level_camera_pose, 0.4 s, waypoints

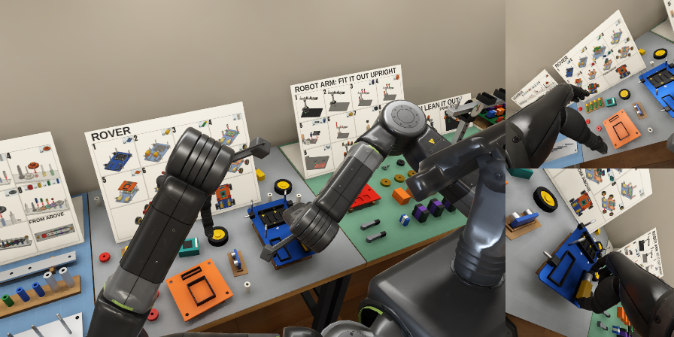R 127 687 558, 33 93 18, -39 -4 92, 32, tips 14 14 124, 16 76 125, 6 45 62, -10 43 56, -22 42 51. L -103 480 453, 0 100 0, 48 0 -88, 96, tips 15 12 123, 21 -106 124, 4 -106 125, -13 -107 122, -28 -104 102. Base. Camera 758, 0 64 77, 100 0 0
R532672390533593518461496592032t500500500i500500500m500500500r500500500l500500500 L474620363500600500548500412096t500500500i500500500m500500500r500500500l500500500 B500500500

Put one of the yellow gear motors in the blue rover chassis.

R532671390533593518462496592035t499497500i500503500l501499501
